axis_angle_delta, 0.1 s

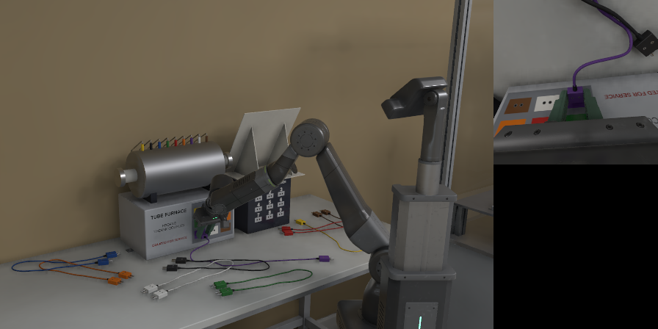R 388 568 61, 41 29 -87, -56 83 2, 26. Base. Camera -1393 466 781, 97 -3 -25, -2 -100 1

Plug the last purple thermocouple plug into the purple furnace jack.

position: 0.0 0.0 0.0; rotation: -0.59 -0.35 -0.73 0.1; gripper: 3.5
